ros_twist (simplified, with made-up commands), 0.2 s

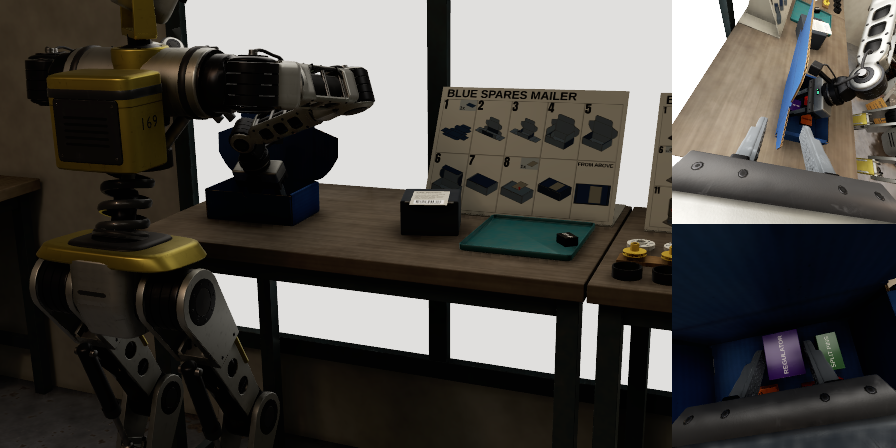R 477 -6 18, 50 1 -86, 2 -100 0, 53. L 534 145 209, -5 -71 -70, -99 -2 10, 46. Base. Camera -1333 -1031 541, 87 41 -27, 42 -91 -3

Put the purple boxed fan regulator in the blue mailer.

right_twist: {linear: {x: 0.000, y: 0.000, z: 0.000}, angular: {x: -0.01, y: -0.01, z: -0.01}}
right_gripper: {position: 0.068}
left_twist: {linear: {x: 0.000, y: 0.000, z: 0.000}, angular: {x: 0.00, y: 0.00, z: 0.00}}
left_gripper: {position: 0.046}
cmd_vel: {linear: {x: 0.000, y: 0.000}, angular: {z: 0.00}}
